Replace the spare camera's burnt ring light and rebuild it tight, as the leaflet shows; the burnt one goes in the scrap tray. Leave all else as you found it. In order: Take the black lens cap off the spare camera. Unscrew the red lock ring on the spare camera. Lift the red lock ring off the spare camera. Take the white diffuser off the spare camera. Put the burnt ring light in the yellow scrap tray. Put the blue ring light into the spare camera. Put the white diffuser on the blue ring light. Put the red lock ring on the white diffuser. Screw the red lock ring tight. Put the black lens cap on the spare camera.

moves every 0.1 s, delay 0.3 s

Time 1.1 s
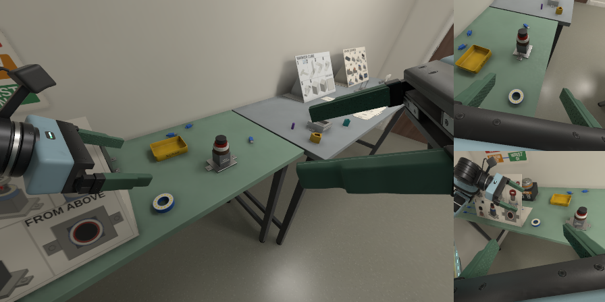C536 R521522283421547538542498591110e610555281 L458549306549563560569514429110e367552251

hold
R500497500 L500497500
R500491499e505488496 L500490500e502495501
R500483499501500500500e508479492 L500482499501500500500e503489501
R500476499e507473492 L500476499e503482500
R500472499e505470494 L500472499e504479502
R500473499e504472494 L500473500500500500500e503479501
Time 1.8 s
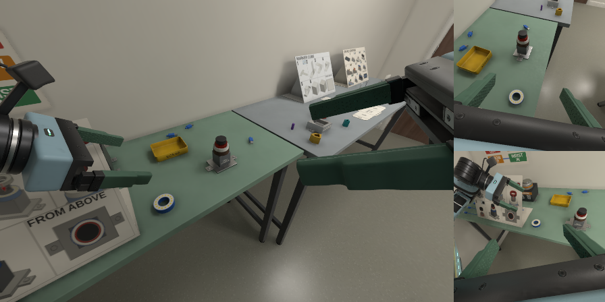C536 R521521283421547539542497591110e612554280 L458548307549563561569514429110e368553252

R500478499e504477493 L500478500e502480498
R501479499e504479492 L500479500e501479496
R501478500501500500500e504478491 L500478500e501478495
R500478500e504477490 L500478500e501478495
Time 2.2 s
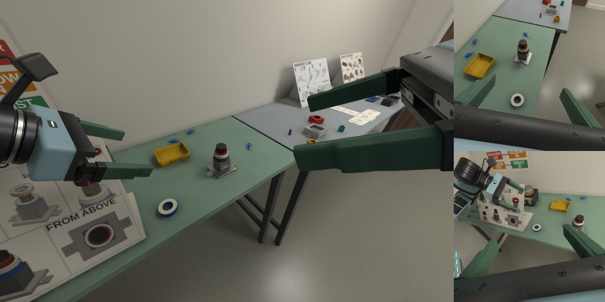C536 R521520286421547539542497591110e613552281 L458546310549562561569514429110e369554255

R500479500e504478490 L500479500e502479494
R500482501499500500500e505480488 L500482500e501479492
R500490503e506486485 L500490501e500483489
R500498503499500500500e505495489 L500500502499500500500
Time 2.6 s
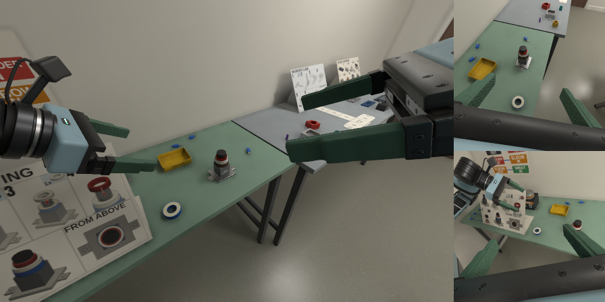C536 R521521291421546539542496591110e615553282 L457548315549562561569515429110e370556259

R500502502499500500500
hold
hold
hold
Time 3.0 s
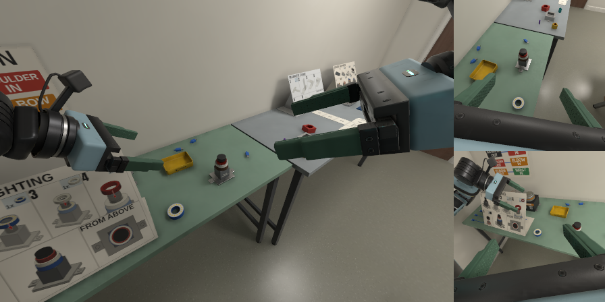C536 R520527297420547538542498591110e617557282 L457554320549563560569514429110e369559260

hold
B503500507
B510499521
B518499538
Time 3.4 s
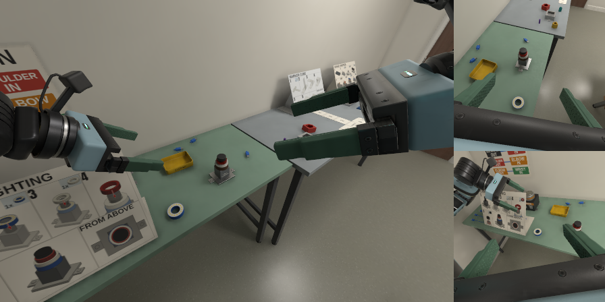C536 R520526297420547538542498591110e616557283 L457553320549563560569514429110e369558260

B524499552
B529499562
B532499569
B532499571
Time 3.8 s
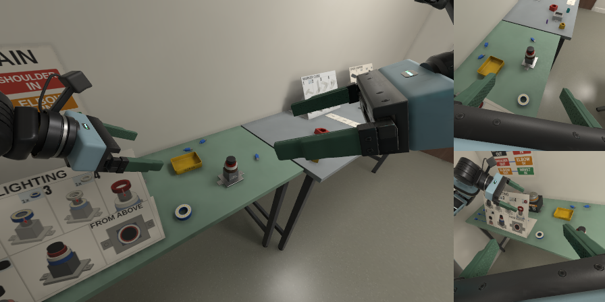C536 R520526297420547538542498591110e618557279 L457553320549563560569514429110e370558262

B530499567
B527499560
B523499550
B517499536
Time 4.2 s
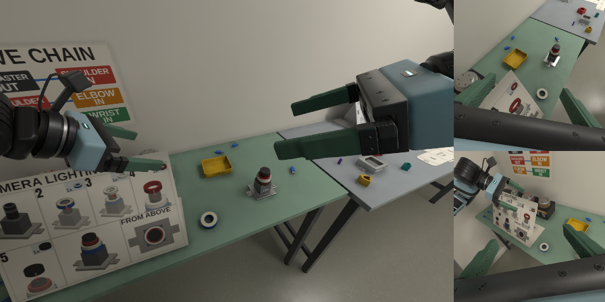C536 R520526296420547538542498591110e616557282 L457553320549563560569514429110e369558260

B509499519
hold
hold
hold
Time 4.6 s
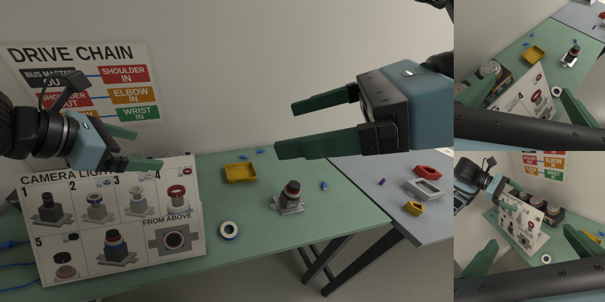C536 R520526296421547538542498591110e617556282 L457553320549563560569514429110e370558259

hold
hold
hold
hold
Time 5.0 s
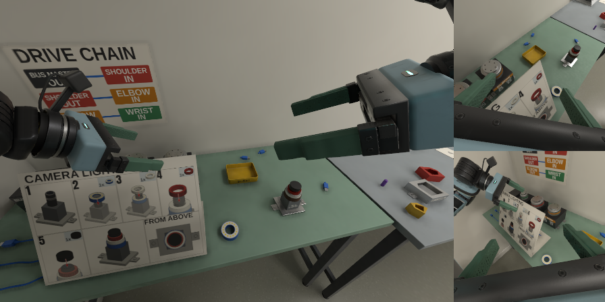C536 R520526296420547538542498591110e616557283 L457553320549563560569514429110e369558260

hold
hold
hold
R504506505499503499460
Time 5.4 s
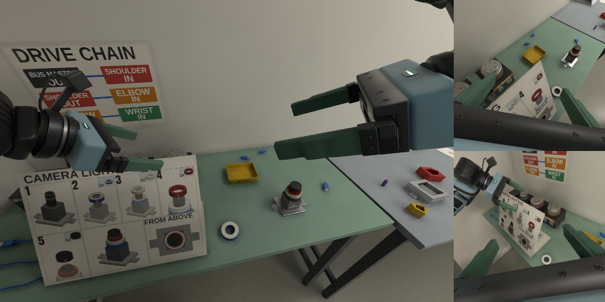C536 R520526296420547538542498591110e616557283 L457553320549563560569514429110e369558260

R508514510497506498460
R514524518496510498460
R518531523495514497473
R521535526493516496500
R522536527493516495500
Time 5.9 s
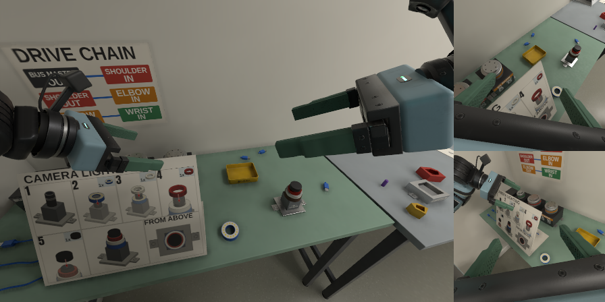C536 R523530299424550541548500588084e619559280 L457553320549563560569514429110e370558260

R523538528493517495500
R523538528493517495500
R523537527493517496500
R522537526493517496500
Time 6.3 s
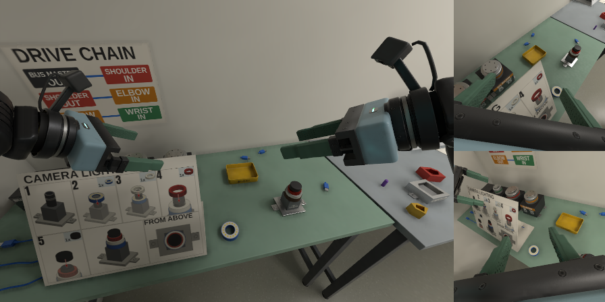C536 R531545311438558552566504575065e624564273 L457553320549563560569514429110e369558260

R523537526493517495500
R523537526493517495500
R523538526493517495500
R522538525493517495500
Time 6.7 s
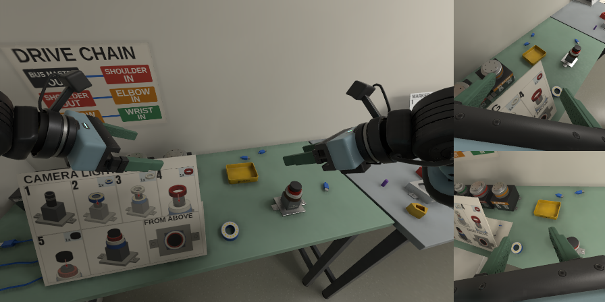C536 R541561323456567559583507555065e626568270 L457553320549563560569514429110e369558260

R521537523493517496500
R520538521494517496500
R518538518494516495500
R515535515494515496500
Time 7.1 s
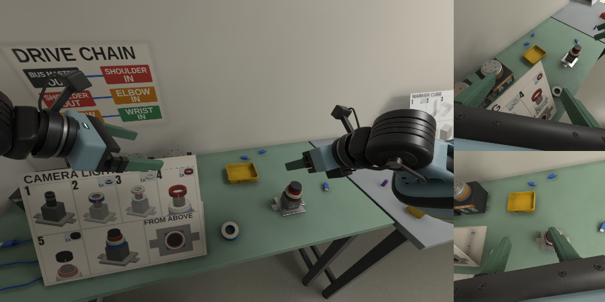C536 R551577334476576560595505532065e624572270 L457553320549563560569514429110e369558260

R510527510495511497500
R506519504497507498500
R502509501499504499500
hold
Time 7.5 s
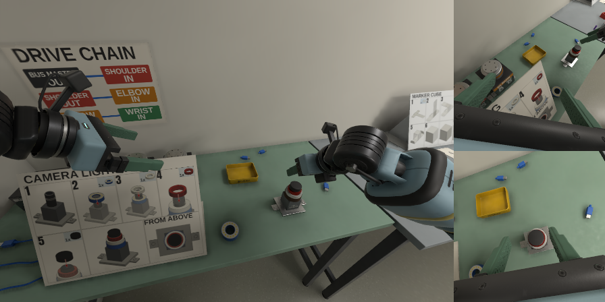C536 R558593341493583556600502509065e621577271 L457553320549563560569514429110e369558260

hold
R500500500
R500501500
R499507501
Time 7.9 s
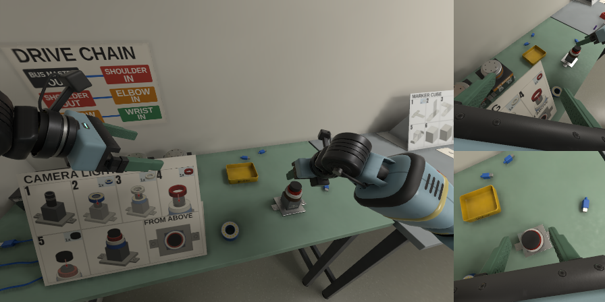C536 R559596342497584555600500504065e620578271 L457553320549563560569514429110e370558260

R498514502
R498517502500499500500
R498515502
R500513501
R500512500
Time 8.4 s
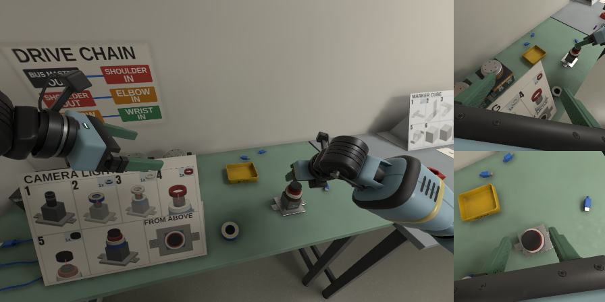C536 R558600342497584555600500505065e620580271 L457553320549563560569514429110e369558260

R500507500
hold
R500500500
R500500500500500500460
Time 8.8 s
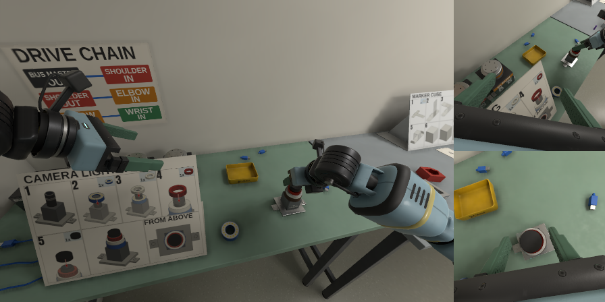C536 R558606343497584555600500505065e620582269 L457553320549563560569514429110e369558260

hold
hold
hold
hold
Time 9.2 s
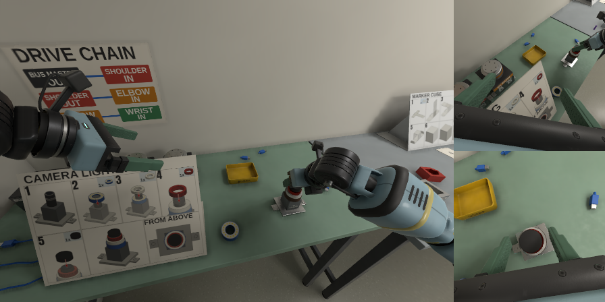C536 R558606343497584555600500505049e620582269 L457553320549563560569514429110e369558260

hold
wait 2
R499493500
R498486499
R494480495500498500500
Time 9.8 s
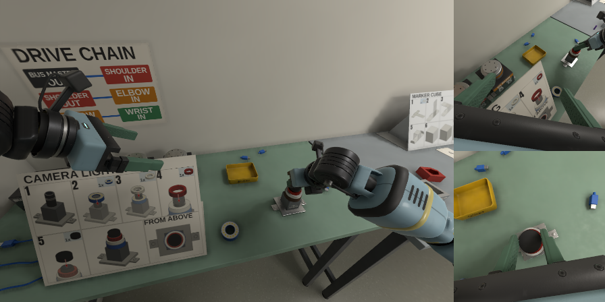C536 R558606343497584555600500505037e620582269 L457553320549563560569514429110e369558260

R487482489500496500500
R475492479500495500500
R466504470500495500500
R465519469500494500500
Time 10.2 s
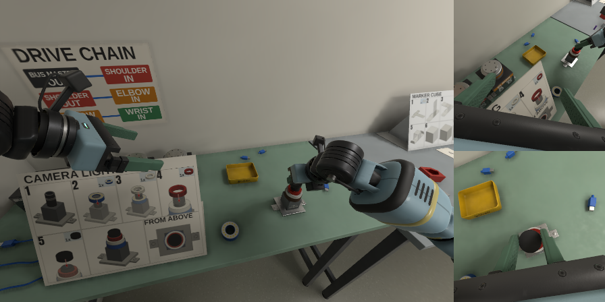C536 R555599341495584555600500508037e619580271 L457553320549563560569514429110e370558260

R469529473500494500500e491516498
R477536480500494500500
R485538487500495500500
R491540492500495500500
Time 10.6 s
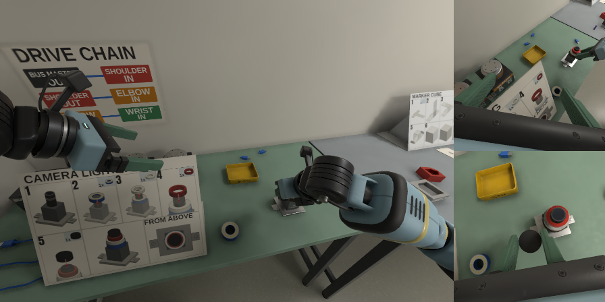C536 R543604329491583555599500516037e616583273 L457553320549563560569514429110e370558260

R495540495500495500500
R498534498500496500500
R499526499500498500500
R499517500500499500500
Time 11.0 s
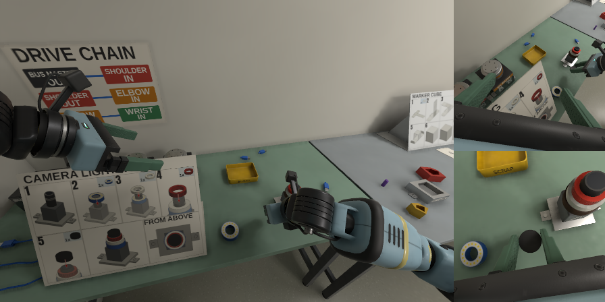C536 R536622324487583553597500524037e614592267 L457553320549563560569514429110e370558260

R500512499500499500515
R500506500
hold
hold
